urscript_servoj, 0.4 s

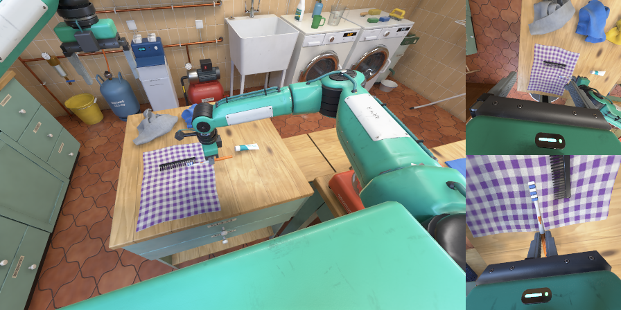R joints 85 25 -102 99 83 -77 -14, 555 -57 870, -1 0 -100, 100 -1 -1, 10. L joints 93 26 -66 76 86 -115 50, 674 163 1182, 0 0 -100, 0 -100 0, 110. Torso joints 646. Base. Camera 129 -21 1430, 59 -17 -78, -28 -96 0
servoj([1.4844, 0.4309, -1.7852, 1.7207, 1.4543, -1.3380, -0.2457]) # right
rq_move(231) # right
servoj([1.6299, 0.4458, -1.1507, 1.3220, 1.5077, -2.0146, 0.8732]) # left
rq_move(0) # left
set_torso([0.646])
set_base([0.000, 0.000, 0.0000])

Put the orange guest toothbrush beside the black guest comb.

servoj([1.4683, 0.2303, -1.7507, 1.5184, 1.4730, -1.3585, -0.2587]) # right
rq_move(237) # right
servoj([1.6328, 0.4446, -1.1497, 1.3198, 1.5096, -2.0176, 0.8731]) # left
set_torso([0.643])
set_base([0.000, 0.000, 0.0001])
